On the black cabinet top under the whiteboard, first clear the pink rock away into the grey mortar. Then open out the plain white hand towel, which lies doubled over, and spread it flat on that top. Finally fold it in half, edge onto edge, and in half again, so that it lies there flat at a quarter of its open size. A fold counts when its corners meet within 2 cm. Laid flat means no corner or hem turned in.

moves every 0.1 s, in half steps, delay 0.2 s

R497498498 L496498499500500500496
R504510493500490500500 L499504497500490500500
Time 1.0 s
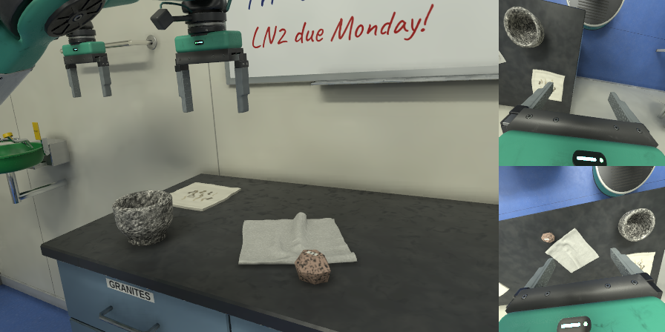C515 R481522429501600500415500552110e454478340 L395517515500600501415500552110e303477522

R519530486500474500495 L503514495497472501494
R535554477500458500500 L509526494494452501500
R547574469500442500497 L512536493493436503493
R554582467500434500500 L513540492492428502500e511506498
R554582467500434500496 L513538492493426500494
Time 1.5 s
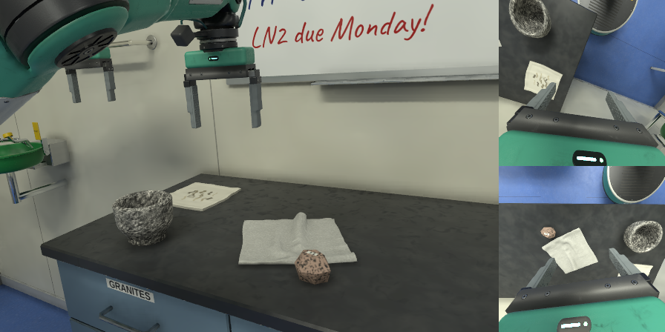C515 R487531426500600500404500529102e457484338 L397522514499600498404500527093e305478522

R551582467500434500500 L513538492494426498500
R550584466501434498497 L513540492494426498493
R554584464501432498500 L514540493492424497500
R555582465500432500497 L516538494493426496494e503500499
R554582467500432500500 L516540494493426496500e502494497
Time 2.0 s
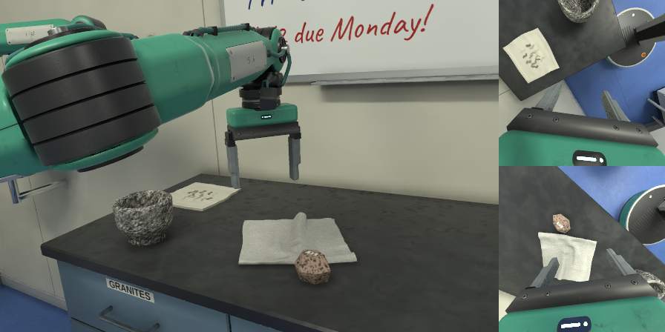C515 R501552418500600501404500473095e463506333 L401532512503600492407500464080e306480522

R552582465499434497500 L516540494494426494496e503494495
R546570468499442497500 L512534496496436495500
R534554475501454498500 L509524497498450496500
R520528485501472498500 L504514498498470496500
R506510492501490498497 L498504499499488497500
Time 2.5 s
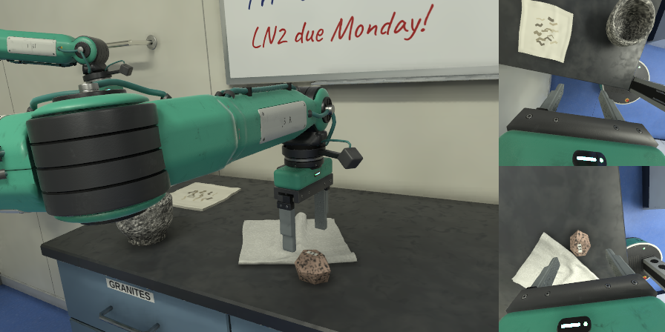C515 R518577408499600500441499419092e465517332 L406544511514599492455500411070e306478522

R497498498501498498497
hold
hold
hold
hold
hold
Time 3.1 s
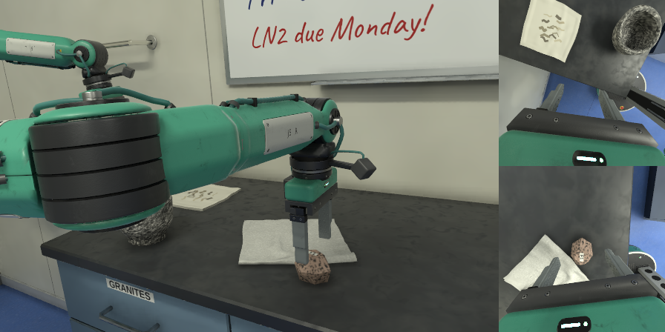C515 R520580407500600501449500414089e465519331 L407545511516598494463500407070e306477521

hold
R494494498 L496498499
R492492497 L494498498
L494496498
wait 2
R497500498498502499486
